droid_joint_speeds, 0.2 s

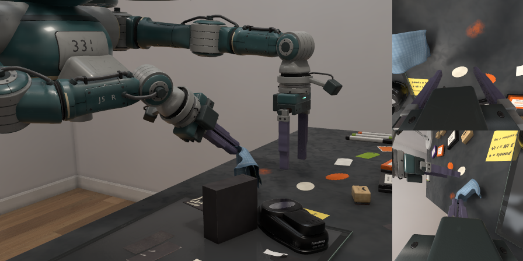R joints 62 16 -74 86 76 -42 64, 390 127 99, 19 78 -60, 1 -61 -79, 3. L joints 83 21 -89 33 88 -84 -168, 470 241 58, -1 0 -100, 0 100 0, 80. Torso joints 466. Camera 826 -584 300, -58 79 -20, 81 59 -3

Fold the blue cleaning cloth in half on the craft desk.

[-0.11, 0.00, 0.02, -0.07, 0.02, 0.19, -0.19, 0.96, 0.00, -0.01, 0.00, -0.01, 0.00, 0.00, 0.00, 0.01, 0.000]
